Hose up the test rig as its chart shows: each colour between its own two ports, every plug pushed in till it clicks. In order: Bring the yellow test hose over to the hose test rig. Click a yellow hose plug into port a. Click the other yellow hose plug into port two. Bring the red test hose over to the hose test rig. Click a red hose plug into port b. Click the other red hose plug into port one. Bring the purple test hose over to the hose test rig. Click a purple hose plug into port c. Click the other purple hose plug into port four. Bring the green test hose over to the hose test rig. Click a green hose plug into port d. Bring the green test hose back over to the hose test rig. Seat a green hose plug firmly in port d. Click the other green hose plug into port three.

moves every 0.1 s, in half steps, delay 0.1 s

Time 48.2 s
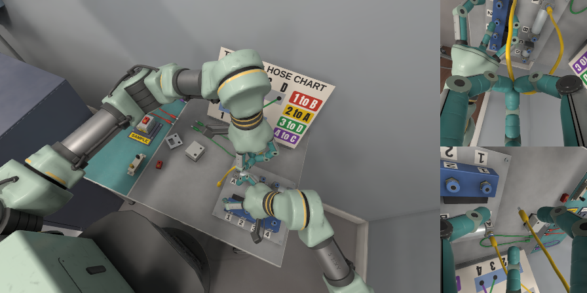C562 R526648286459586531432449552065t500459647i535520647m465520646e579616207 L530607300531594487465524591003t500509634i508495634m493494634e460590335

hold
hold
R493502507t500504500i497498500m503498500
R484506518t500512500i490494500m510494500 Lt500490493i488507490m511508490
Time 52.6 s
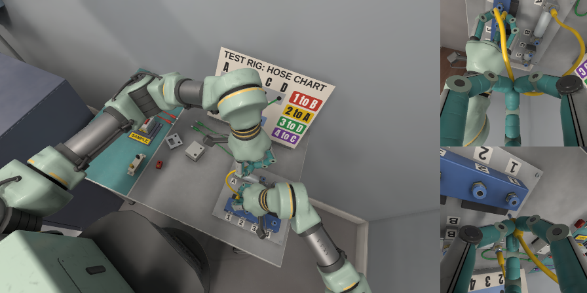C562 R532660286469593521416463539006t500493645i511505647m487506646e579614210 L531614298531594487465524591002t500509634i508495634m493494634e460594335

R528500475i483493490
R512502489498496496500
Rt500509495i482493489m517492490
R498500499m518492490
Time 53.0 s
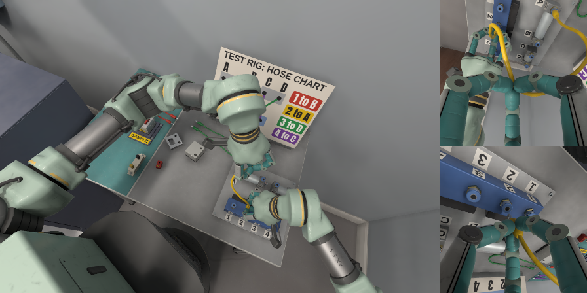C562 R538660280473595517411469535006t500493645i511504647m487506646e581611206 L531616297531594487465524591002t500509634i508495634m493494634e460595335

Ri482492489
L498498499
hold
hold
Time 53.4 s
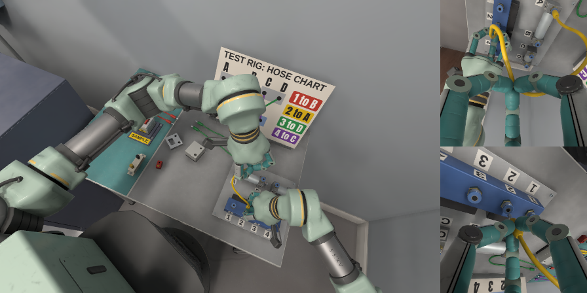C562 R538661280473595516411469535006t500493645i511504647m487505646e581611206 L531616297531594487465524591002t500509634i508495634m493494634e460595335

R499498497498500503500
R499500497496500507500
R503500495495500511500
R503502495494500513500
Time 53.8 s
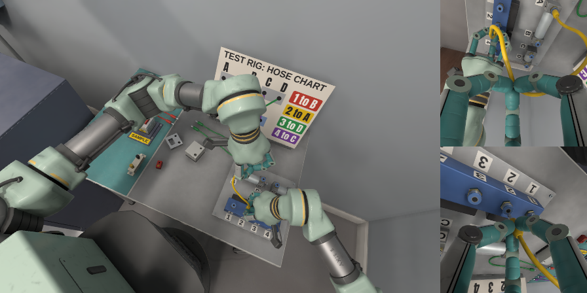C562 R539661280472595515412468535006t500493645i511504647m487505646e581611206 L531616297531594487465524591002t500509634i508495634m493494634e460595335

R503504495496500510500
R499508497497500505500
R497510498
R496510500
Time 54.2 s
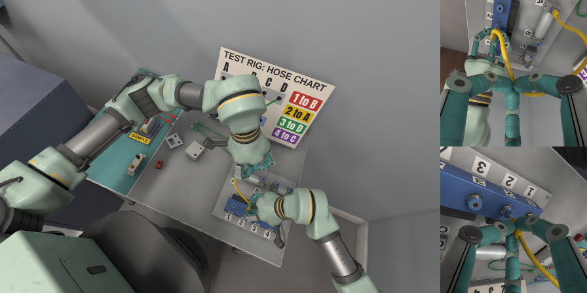C562 R539662279466593513414464536006t500493645i511504647m487505646e581612205 L531616297531594487465524591002t500509634i508495634m493494634e460595335

R496510500
R498510499
hold
Rt500507496i481492489m519492489
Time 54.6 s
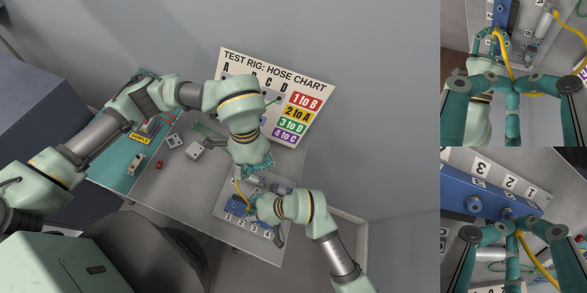C562 R539663279466593513414464536006t500494645i511504647m487506646e581613205 L531616297531594487465524591002t500509634i508495634m493494634e460595335

hold
hold
R496506500 Lt500490493m511508490
R496510500 Lt500498499i496503497m503504497
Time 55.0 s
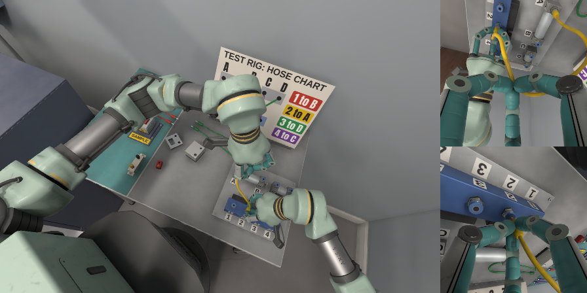C562 R539664279466593512414464536006t500493645i511504647m487506646e581613205 L531616297531594487465524591002t500509634i508495634m493494634e460595335

R496516500 Lt500516507i513493506m486494506
R496522500 Lt500528509i526485509m473486509
R496528500 L494494501t500528508i527484509m469484509
R496532500t500510495i482491489m517492491 L490486505t500520504m477487505
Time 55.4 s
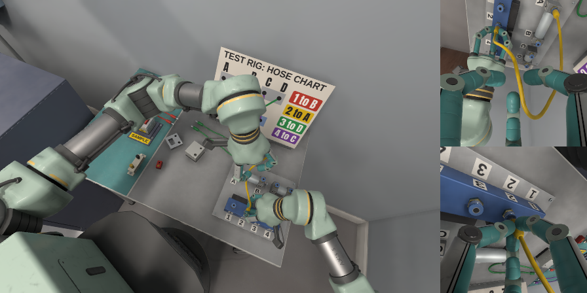C562 R539665279466593513414463536005t500494644i511504647m488506646e581614205 L531616297531594487465524591037t500528642i523487641m478487641e460595335

R496530500 L477462514t500511502m491495502
R492522502t500505497i482496490 L463436522t500504500m498499500
Rt500505498i485497492m513495493 L448412526t500500499m501501500
R488510500t500501500i490500496m508498496 L443402530t500499499
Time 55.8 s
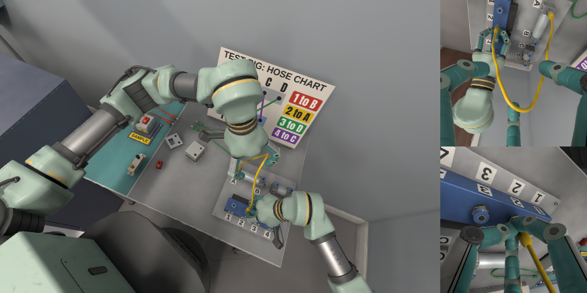C562 R540668279466593513414464536000t500498642i509500644m490503644e580616204 L527609300531594487465524591068t500542644i535479643m463479644e457591336

Rt500492504i499505502m502502502 L452416527
Ri500506502 L467440519m501500500
Rt500494503m499503501 L482468510
Rt500500501i493503498m505500497
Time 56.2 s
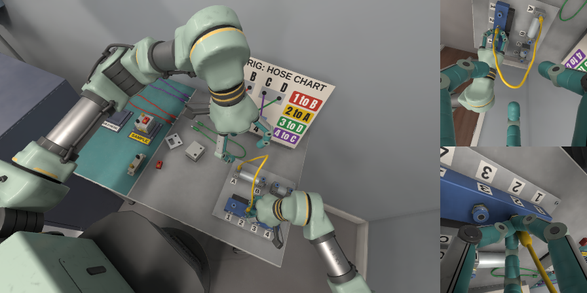C562 R540668279466593513414464536002t500494644i510499644m490503646e580616204 L520595304531594487465524591067t500541643i535479643m464479644e451580339

Rt500501500m506499496
hold
hold
hold
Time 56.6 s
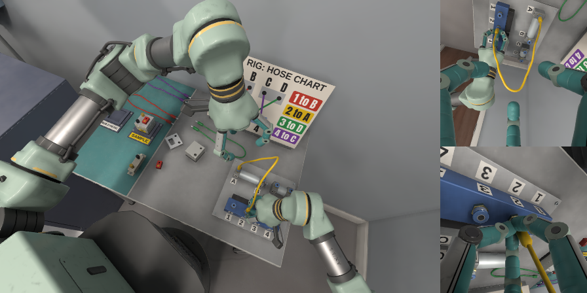C562 R540668279466593513414464536001t500495644i510499644m490503645e580616204 L519594304531594487465524591067t500541643i535479643m464479644e450579339

hold
L496498500
hold
hold
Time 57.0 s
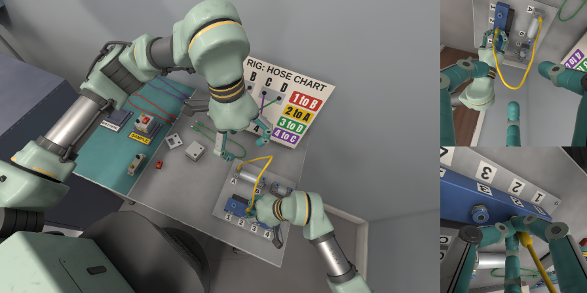C562 R540668279466593513414464536001t500495644i510499644m490503645e580616204 L519594304531594487465524591067t500541643i535479643m464479644e450579339

hold
R489502498 L485504509t500496496i495504492m506504492
R489494498 L473512521499498502500t500491492i491506489m510506489
R488486500 L453526541498494503500t500490493i499501500m501501500
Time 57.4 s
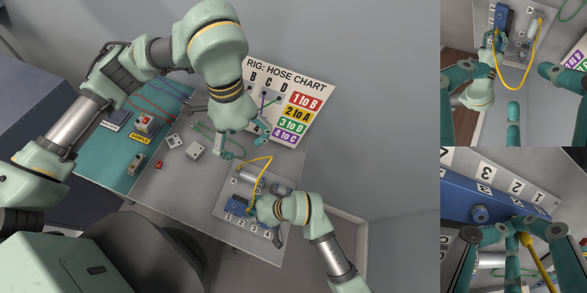C562 R540668279466593513414464536001t500495644i511500644m490503645e580616204 L518595305531594487465524591059t500539641i532482640m468481640e450579339

R488482500i494500498m505499498 L434536560498488506500t500495498i496502500m504502500
R488482500i497500499m502500500 L414550576499486509500t500502500i498501497m502501497
R491486499t500500499i500500499m499502500 L399556585499484509500t500503499i498501495m502501495
R500484496t500499499i501502499m498503500 L394562589498482511500t500500496i499500495m501500495e386548527
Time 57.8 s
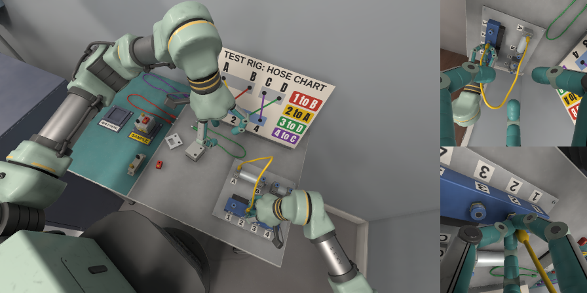C562 R540667279466593512414464536004t500494645i512499645m489501645e580615205 L507602316528595488458523588048t500533637i527485636m473484636e438584344

R513478491t500498499i502503499m498504500 L394562594498482511500t500496496i499500498m501500498
R530466486t500496500i503503500m497504500 L395560595500482512500t500497499i497502499m503502499
R542460482t500493501i503504500m497504500 L395558595500482512500t500500499i499501500m501501500
R549456479t500484502i510510502m490508501 L396560593500482512500t500499500i497502498m504502498
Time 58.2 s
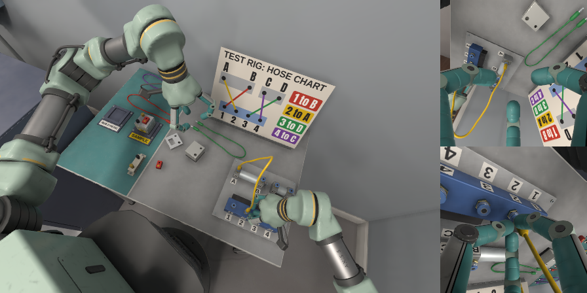C562 R543663278466593512414464536010t500491644i515502645m486505645e581612203 L488614333523597490447521582044t500531634i526485633m474485633e417591348

R548456480t500477502i516514502m483512501 L396562593501482510500t500496497i493504496m507504496
R541462483t500475502i519515502m480513501 L396562593501482510500t500499499i501499500m499500500
R531470489t500482501i513511501m486509501 L396560593501482510500
R517480492 L395562592501482510500
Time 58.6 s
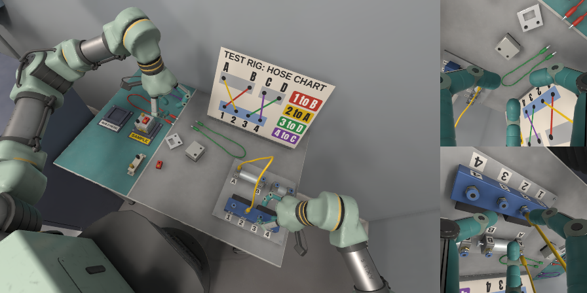C562 R551656275466593512414464536053t500465646i530516647m470517647e583607198 L469625351518598492437518576038t500529632i523487631m478487631e396595346

Rm497502500 L396564590503482511500
L398564592503482511500m499499500
L400562591503482511500
L400562591504482509500
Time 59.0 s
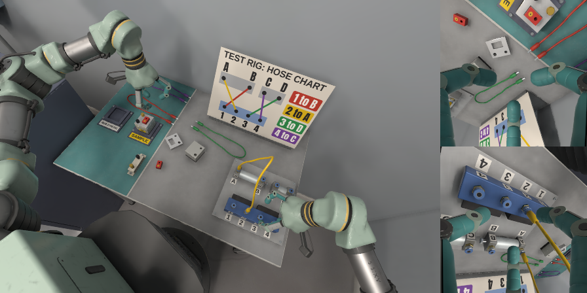C562 R553654274466593512414464536064t500460647i534520647m465520647e584605197 L450637368513599494428514568044t500530632i526485632m474485633e382597342

L400562591504482509500
L400562591504482509500
L401562589504482509500
L403560590504482509500
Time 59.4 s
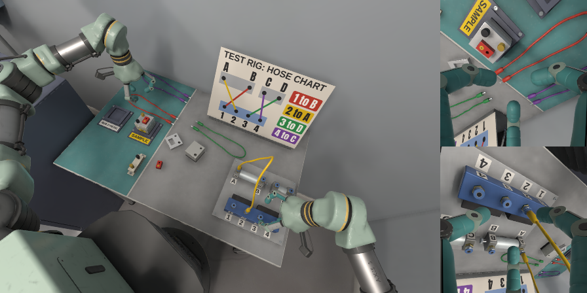C562 R553654274466593512414464536065t500459647i534520647m465520647e584605197 L432649385508600496420509560045t500530632i526485632m474485632e376599340

L404558589504482509500
L410552583504482509500
L419546572505484508500
L439534552506488506500
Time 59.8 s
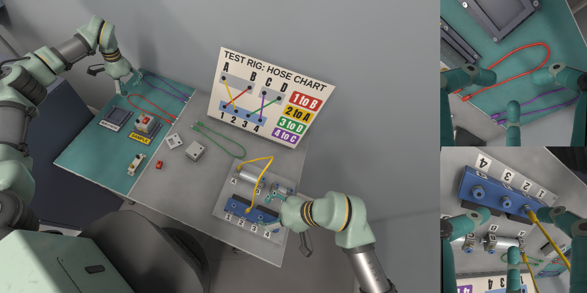C562 R553654274466593512414464536065t500459647i534520647m465520647e584605197 L414660401503600497414504550045t500530632i526485632m474485632e377601340

L460522534
L482508514
L495500504502498501500
L501496498
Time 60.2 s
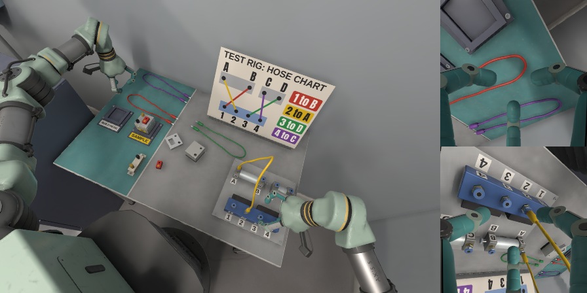C562 R553654274466593512414464536065t500459647i534520647m465520647e584605197 L407664407501600499412501547045t500530632i526485632m474485632e380603341

hold
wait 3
R500498496 L503496495
L504496493
R503498495 L504496493
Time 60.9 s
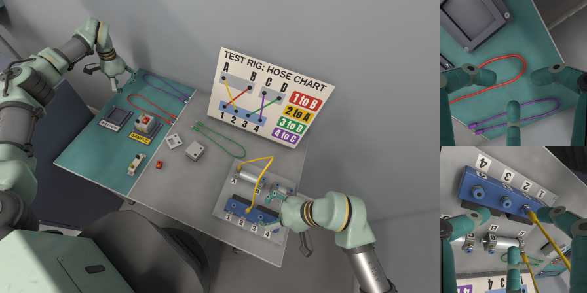C562 R553654274466593512414464536065t500459647i534520647m465520647e584605197 L407664407501600500411501546045t500530632i526485632m474485632e381603341

hold
hold
hold
R493502500t500504500i496498500m504498500
R485508505500498500500t500512500i490494500m510494500
